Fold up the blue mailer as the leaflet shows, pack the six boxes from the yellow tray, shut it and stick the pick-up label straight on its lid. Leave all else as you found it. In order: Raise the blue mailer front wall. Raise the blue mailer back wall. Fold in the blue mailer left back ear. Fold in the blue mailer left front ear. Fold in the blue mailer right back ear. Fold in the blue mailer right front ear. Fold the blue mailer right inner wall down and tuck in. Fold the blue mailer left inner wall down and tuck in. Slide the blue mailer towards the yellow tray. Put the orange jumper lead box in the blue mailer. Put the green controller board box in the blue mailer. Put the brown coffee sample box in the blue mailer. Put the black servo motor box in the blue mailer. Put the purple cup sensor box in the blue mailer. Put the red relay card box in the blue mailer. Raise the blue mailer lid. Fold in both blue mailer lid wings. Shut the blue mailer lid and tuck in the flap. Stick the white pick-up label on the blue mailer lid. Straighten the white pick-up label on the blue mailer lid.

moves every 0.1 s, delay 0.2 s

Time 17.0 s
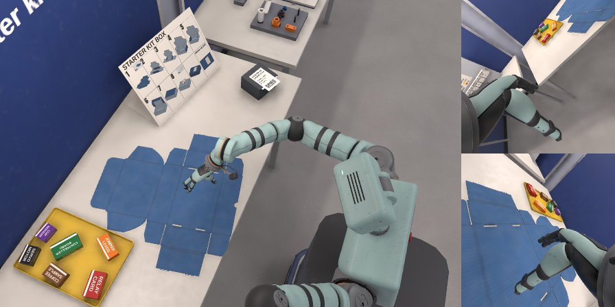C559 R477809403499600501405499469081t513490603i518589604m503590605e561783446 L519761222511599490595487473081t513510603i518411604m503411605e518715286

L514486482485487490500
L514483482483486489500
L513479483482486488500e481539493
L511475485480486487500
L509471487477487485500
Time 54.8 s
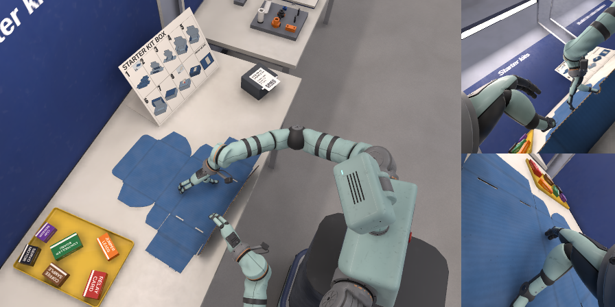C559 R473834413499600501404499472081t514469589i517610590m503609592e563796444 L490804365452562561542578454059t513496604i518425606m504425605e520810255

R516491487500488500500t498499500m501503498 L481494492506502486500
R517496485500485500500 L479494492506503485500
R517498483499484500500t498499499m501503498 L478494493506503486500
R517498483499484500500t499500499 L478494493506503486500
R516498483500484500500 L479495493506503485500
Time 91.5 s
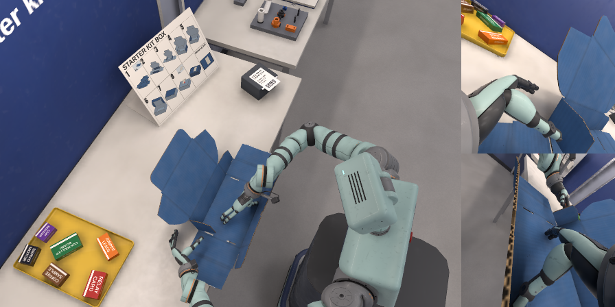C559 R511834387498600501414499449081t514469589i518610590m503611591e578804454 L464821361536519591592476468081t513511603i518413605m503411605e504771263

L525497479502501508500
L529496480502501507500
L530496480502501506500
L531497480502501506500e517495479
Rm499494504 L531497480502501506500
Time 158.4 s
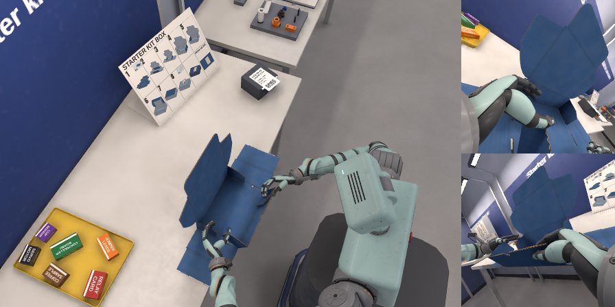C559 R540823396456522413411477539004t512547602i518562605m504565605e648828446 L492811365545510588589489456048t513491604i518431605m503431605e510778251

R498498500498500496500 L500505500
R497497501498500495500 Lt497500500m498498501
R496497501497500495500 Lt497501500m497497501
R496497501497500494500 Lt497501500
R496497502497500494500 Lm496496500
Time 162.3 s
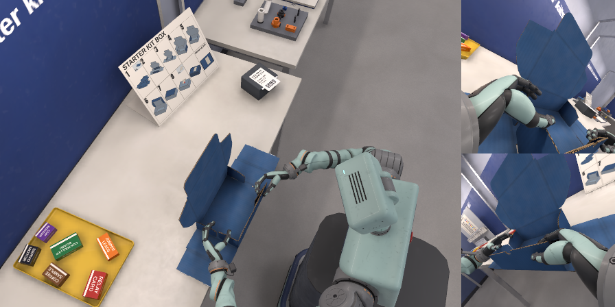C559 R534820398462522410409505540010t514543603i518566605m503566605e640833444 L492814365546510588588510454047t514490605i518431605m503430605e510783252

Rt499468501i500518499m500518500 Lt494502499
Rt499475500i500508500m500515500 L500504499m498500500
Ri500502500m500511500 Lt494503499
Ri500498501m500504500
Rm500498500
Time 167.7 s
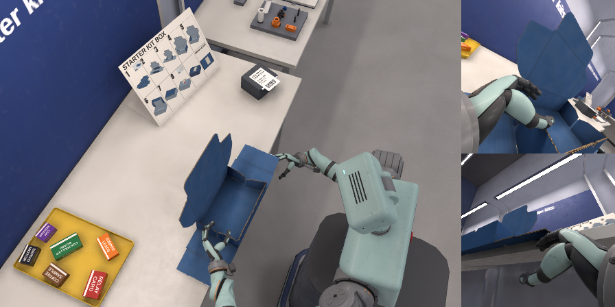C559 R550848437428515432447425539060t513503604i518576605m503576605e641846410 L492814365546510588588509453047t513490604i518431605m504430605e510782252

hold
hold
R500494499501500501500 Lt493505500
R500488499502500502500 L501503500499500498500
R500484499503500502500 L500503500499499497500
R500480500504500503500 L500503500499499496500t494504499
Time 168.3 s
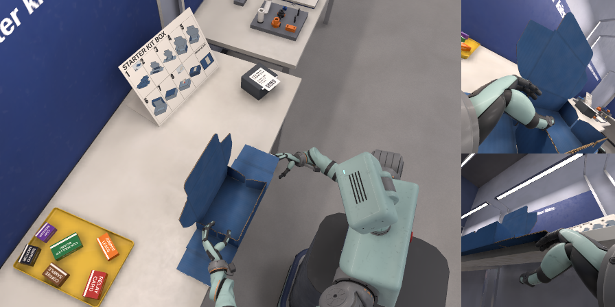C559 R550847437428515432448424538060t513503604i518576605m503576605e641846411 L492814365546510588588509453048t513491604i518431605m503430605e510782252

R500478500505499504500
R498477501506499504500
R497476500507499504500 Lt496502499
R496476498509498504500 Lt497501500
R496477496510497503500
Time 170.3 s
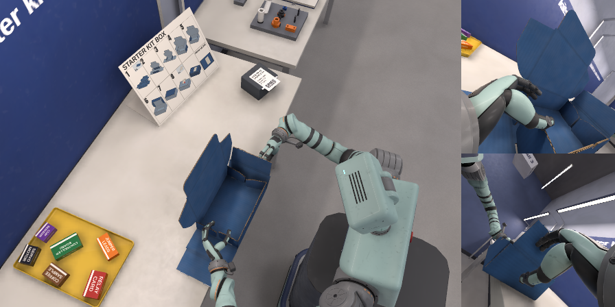C559 R532814428451553431465416460060t513503604i519576605m503576605e622836442 L492814365545510589589507454048t512491604i518431605m504430605e510782252

R485500499504494501500 L500503499499500498500
R491500499502496500500 Lt500501500
R496500499501498500500i500499500 Lt500501500
Lt500500501
Ri500499499 Lt499500500
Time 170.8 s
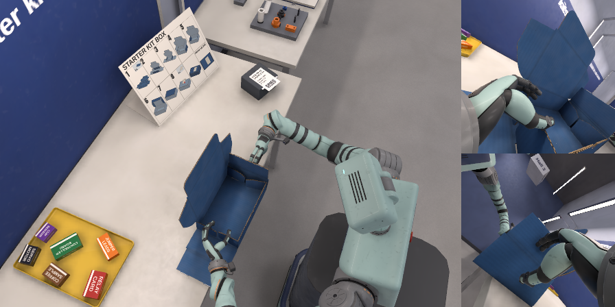C559 R524815428460558429472418450061t513503604i518577606m503576605e609830447 L492814365545510588588507454048t512491604i518431605m504431605e510782252

Lt500499500
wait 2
R499499499
Ri499500500 Lt499500500m495499500
hold
R500499499
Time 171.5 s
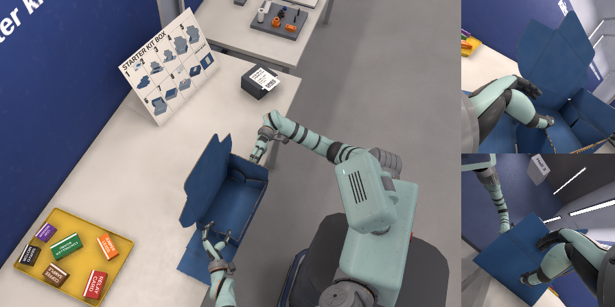C559 R524815428460558429472418449060t513503604i518576605m503576605e609830448 L492814365546510588588507454048t513491605i518431605m504430605e510782252

hold
Lm496500500
R498499498i501500500
R496499495
R494498493499499500500
R492497491498498501500
R491497488499498501500
R491498486500498500500
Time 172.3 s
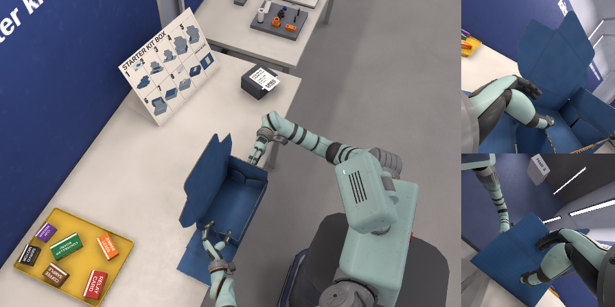C559 R522815426460557429472418450060t513503604i518575605m503576605e607830447 L492814365545510588588507454048t513491605i518431605m503430605e510782252

R492499486
R493500485502500499500i499502500
R493500485506500497500m499503501
R494500488509500495500m500504501
R495501490511500494500m500504501 Lm496501500
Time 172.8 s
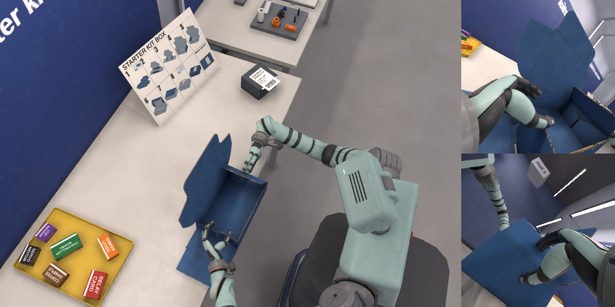C559 R518814420462557427474418449059t513503604i518575605m504573604e602831444 L492814365545510589588507454048t513491605i518431605m503430605e510782252

R496501491513500494500
R497501493513500494500
R498501495513500494500
R498501496513500494500
R498502496512500494500i501499500m500499500e491489508
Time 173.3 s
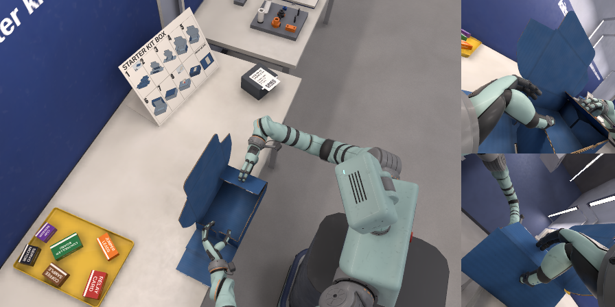C559 R516815415469574441466433434061t513503604i517576605m503578605e599826449 L492814365545510589588507454048t513491605i518431605m503430605e510782252

R498502496512500494500
R498502496513501494500m500498500 Lt499499499m496501499
R498503496513500494500
R498504496512500494500m500498501
R499504496512500494500
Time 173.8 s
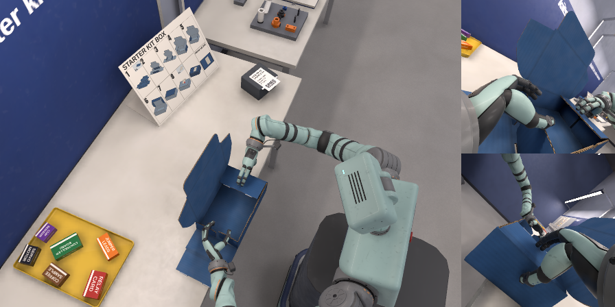C559 R515816414478589460459454421061t513503604i518575605m504577605e596819454 L492814365545510589588507454048t513491604i518431605m503430605e510782252

R499503497511500494500i500501501 Lt499500500
R499503498509500495500
R499502498507500497500m500498500 Lt499501501
R499501499504500498500i499500500 Lm496501501
R500500500
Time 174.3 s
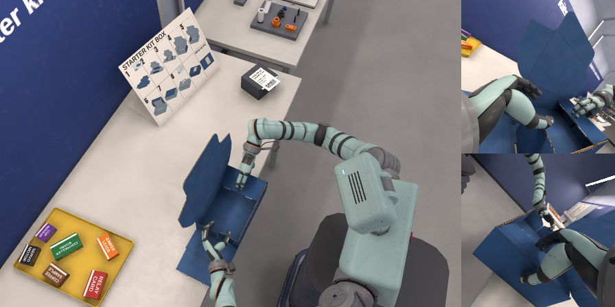C559 R515818413488597479455476414061t513503604i518576606m504576606e591811458 L492814365545510589588507454047t513490604i518431605m503430605e510782252

Rm499499500
hold
hold
R500501500501500500500t500507500i500497500 Lm497501500
Rt500512500i500491500m501500500
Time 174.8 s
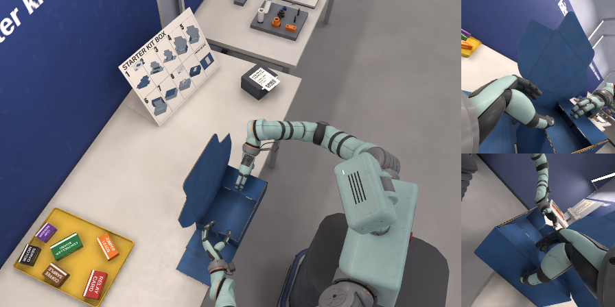C559 R515818413490598483455480413061t513503604i517576606m503576605e590810458 L492814365545510589588507454049t513491605i518431605m503430606e510782252

R500502501502500499500t500512500i500495500
R500502502t500505500i501500500m500497500 Lm496502499
R500502501502500499500t500505500i500499500m500496500
R501502501502500499500t500505500i500496500m500494499 Lt500499500
R501502502502500499500t500505500
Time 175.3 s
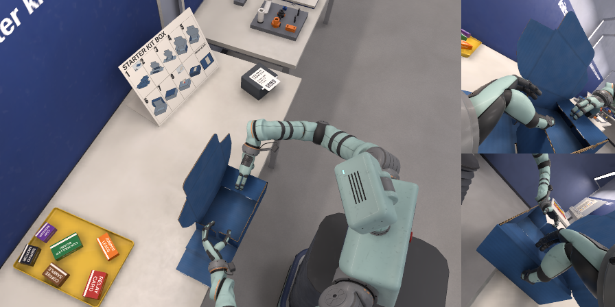C559 R515819414491598485455483412055t513508604i518575606m504576605e589809458 L492814365545510589588507454048t513491605i518431605m504430605e510782252

R501503502502500498500t500505500i500495500
R501503502502500498500t500505500i500495500m500495500
R501503502503500499500t500505500
R501502502t500505500i500495500m500495500 Lt499499499
R501502502502500499500i500495500m500495500
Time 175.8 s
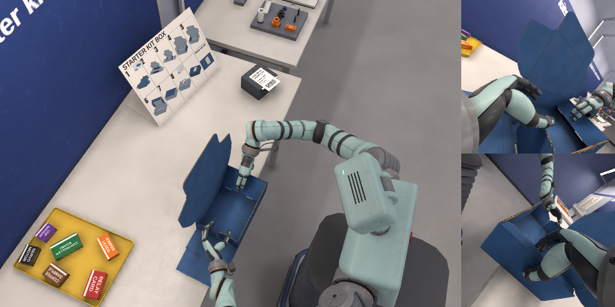C559 R515821415493599489455488412048t513511604i518572605m504572605e589808459 L492814365545510589588507454048t513491605i518431605m504431605e510782252

R501502502502500499500t500504500i500495500 Lm496501500
R501502502502500499500t500504500i500495500m500495500 Lt499500500
Rt500504499i500495499m500495499
Rt500504499i500494499m500495499 Lt499501500
Rt500504499m500495499
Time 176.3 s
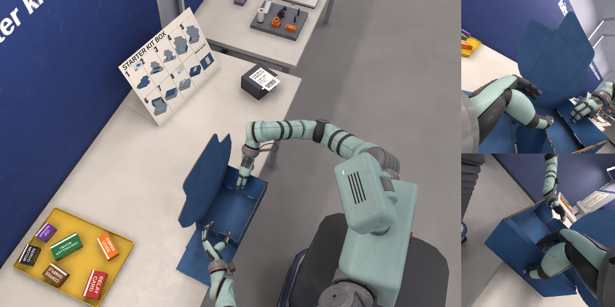C559 R516822416495600493455492411041t513515605i518569606m504569605e589807459 L492814365545510589588507454047t513490604i518431605m504430605e510782252

Rm500495500 Lt499501500
Rt500504500i500496500
Rt500505500i500495500
Rt501507499i500495500m500495499
Rt501508499i500494500m500494499 Lt499500501
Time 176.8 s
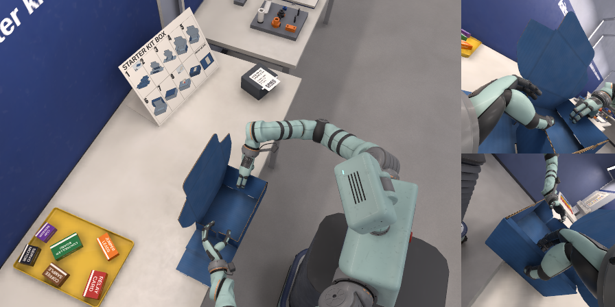C559 R516822416495600493455492411037t513517604i518566605m504566605e589807459 L492814365545510589588507454048t513491604i518431605m504430605e510782252

Rt501510498i499493499
R501499501t501511498i499493499m500495499
Lm496501501
Rt500507499i500497500
Rt500504499i500499500m499499500
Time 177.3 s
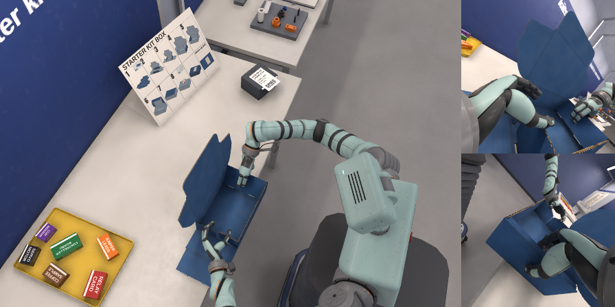C559 R516822416495600493455492411030t513519604i517562605m504562605e589807459 L492814365545510589588507454049t513492605i518431605m504430605e510782252

R500499499t500503500i500501500
Rt500507499i500497500m500498500 Lt499499499
R501500500t501514497i500493499m500495499 Lm496502499
R501501501t502518495i500490498m500494499 Lt499499499
R501502501
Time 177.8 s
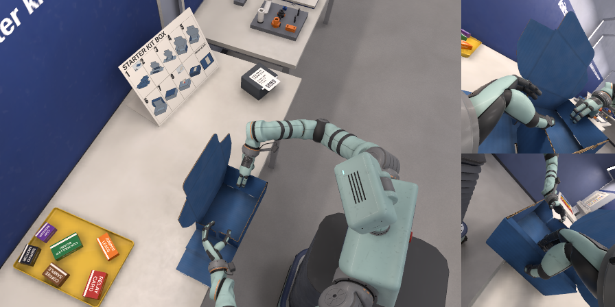C559 R516822416495600493455492411031t513519604i517562605m503562605e589807459 L492814365545510589588507454048t513491605i518431605m504430606e510782252

R501502501t502518495i500490498m500493499
R501502500
R501502500m500495499e500504497
R501502500t501515496i500493499m500495499
R501502500i500493498m500495498
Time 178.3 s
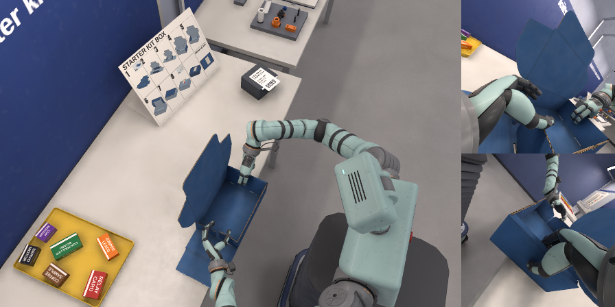C559 R517823417495600493454492411017t513526603i517555604m503556604e590808460 L492814365545510588588507454047t513491604i518431605m503431605e510782252

R500503500i500493498
R500503500t501512496m501496499
R500504500
R500504500t501510497i500495499
R500504500m500497499 Lt499500501
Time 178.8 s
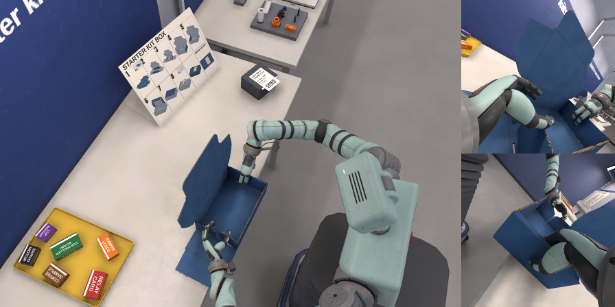C559 R517824418495600493454492411005t513533602i518550603m504551603e591809459 L492814365545510589588507454047t513490604i518431605m503431605e510782252

R500505500501500499500
Lt499501501
R500505500i499494498 Lm496501499
Lt499500500
hold
Lt499499499
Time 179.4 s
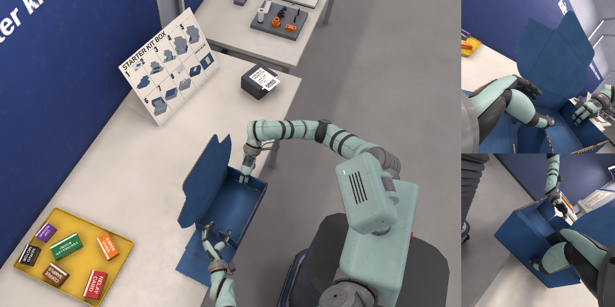C559 R517824418495600494455492411004t513534602i518551604m504551603e591809460 L492814365545510589588507454048t513492605i518431605m503430605e510782252

Lm496501500
hold
Lm496501501
hold
Lt499501500
Lm496501500
hold
Rt502517493i500489496m500494498
R500505499t503522489i500485493m500492497
R499506499t503523489i499484493m500491497
R499506499t503523488i499484493
R499507499
R499508499t504524488 Lm496502500
Rt504525487
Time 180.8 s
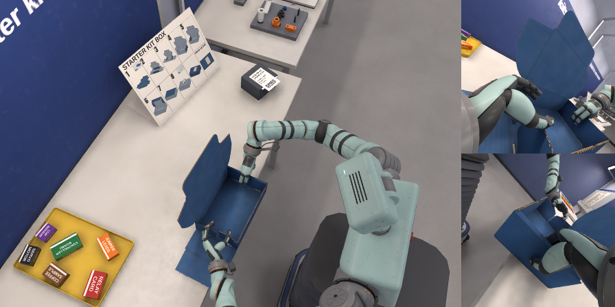C559 R517824418495600494455492411003t513534602i516550603m503550603e591809459 L492814365545510589588507454048t513491604i518431605m503430605e510782252

R499508499
hold
Lm497502499
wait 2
R500506499t502513494i499492497m500496498 Lt499501500
R500503499t499500500i500499500m500499500
R499500499t500499500i500501500m500501500
R499498498t500499500i500502500m500502500
R500497499t500499500i500502500m500503500
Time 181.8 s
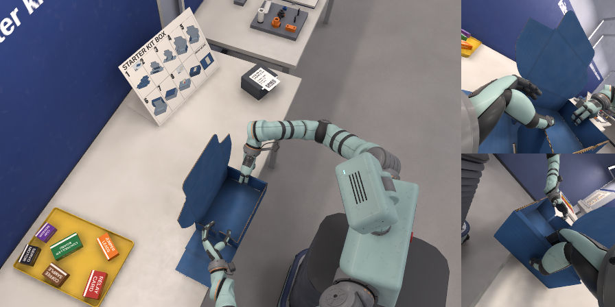C559 R517824418495600494454492411004t513533602i518550603m503550603e591809459 L492814365545510589588507454048t513491604i518431605m503431605e510782252

R500496500t500499500i500502500m500503500 Lm496501501
Rt500493501i500506501m500505501
Rt500490501i500508501m501506501 Lt499500500m496500501
R501499500t500490501i500509501m501506501
Rt500495501i500507501m501504501
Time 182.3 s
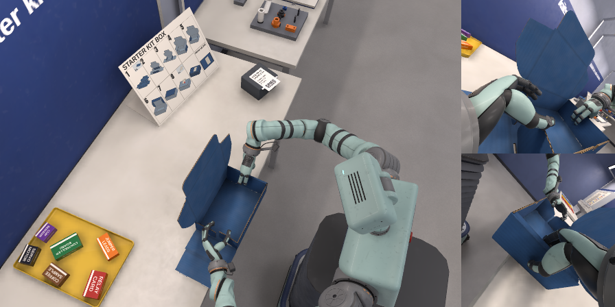C559 R517823418495600494455493411017t513527603i518557605m503557604e591808460 L492814365545510589588507454048t513492604i518431605m503431606e510782252

Ri500502501 Lt499499500m497501499
Ri500498500
Ri500495500
Ri500495500m500499500
Rm500498500
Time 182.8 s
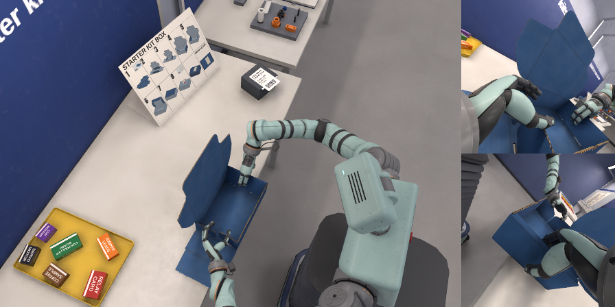C559 R517823418495600494454493411030t513520604i518563606m504562606e591808460 L492814365545510589588507454048t513491605i518431605m503431605e510782252

Ri499496499
Ri499496499m500498500
Ri499496499 Lm496500500
Ri500496499
hold
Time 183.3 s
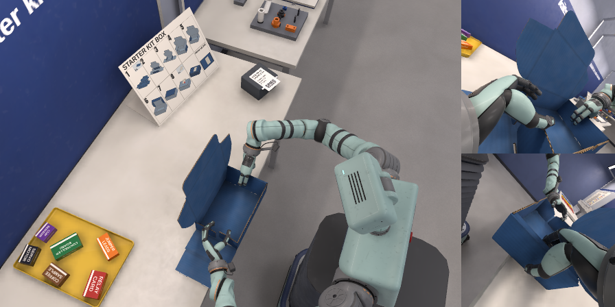C559 R517823418495600494454493411028t513520604i518560606m504561606e591808460 L492814365545510589588507454048t513491605i518431605m504431605e510782252

R500501500t500504500i500499500
R500502500499500501500
R500503500t500505500
R500504500499501500500t500504500
R500506500499501500500t500504500 Lt498499499
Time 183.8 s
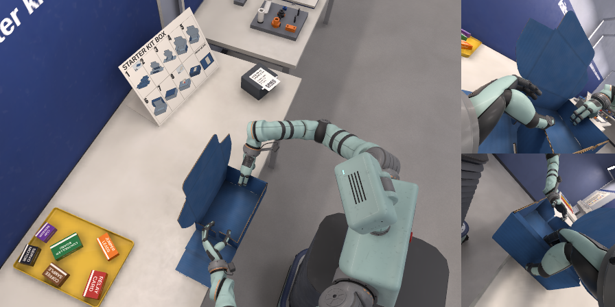C559 R517824418495600493455492411024t513523604i518560605m504560606e591808460 L492814365545510589588507454048t513491605i518431605m503430605e510782252

R500506499498500501500t500504500i500499500
R500506500498500501500t500504500
R501505501499500501500t499500500i500498500m500499500 Lt498500500
R501504501499500501500t500507498i500493499m500496499 Lt498501500
R501503501t501514495i500488497m500493498
